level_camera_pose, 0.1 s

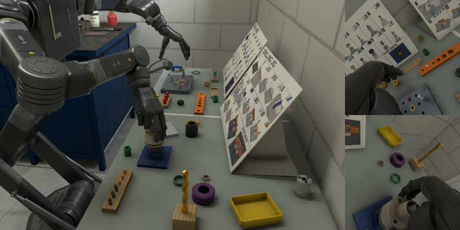R -57 440 742, 0 100 0, 42 0 -91, 56, tips 16 10 125, 24 81 126, 6 82 125, -10 43 56, -22 42 50. L 2 362 1262, 0 100 0, -99 0 13, 96, tips 15 12 123, 21 -106 124, 4 -106 125, -13 -107 122, -28 -104 102. Base. Camera 1334, 0 46 89, 100 1 0
R486610436500600500542500409056t500500500i500500500m500500500r500500500l500500500 L501591565500600500401500513096t500500500i500500500m500500500r500500500l500500500 B500500500

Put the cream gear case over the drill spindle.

R486610436500600500580500440061t499496500i500504500m500504500r500500501
